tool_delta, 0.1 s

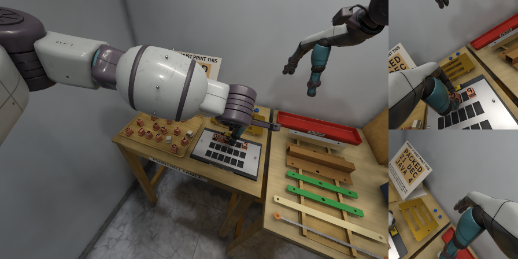R 343 237 460, 0 100 0, -5 0 100, 119, tips 21 -14 152, 30 130 154, 6 130 155. L 151 435 383, 0 100 0, -30 0 -95, 6, tips 22 -39 153, 24 -73 155, 9 -56 79. Base. Head -3 46. Camera 494, 0 72 70, 100 0 0

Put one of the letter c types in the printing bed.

R500501500t500500500i500500500m500500500 L500499504500500500494t502487497i502513495m500500500 B500500500
